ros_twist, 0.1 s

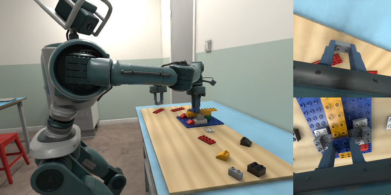R 571 -69 82, 0 0 -100, -19 -98 0, 31. L 510 264 51, 0 0 -100, 100 -7 0, 31. Base. Camera 56 -759 325, 33 92 -21, 94 -35 -5

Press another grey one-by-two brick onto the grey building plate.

right_twist: {linear: {x: -0.003, y: -0.004, z: 0.030}, angular: {x: 0.00, y: 0.00, z: 0.00}}
right_gripper: {position: 0.045}
left_twist: {linear: {x: 0.000, y: 0.000, z: 0.000}, angular: {x: 0.00, y: 0.00, z: 0.00}}
left_gripper: {position: 0.001}
cmd_vel: {linear: {x: 0.000, y: 0.000}, angular: {z: 0.00}}
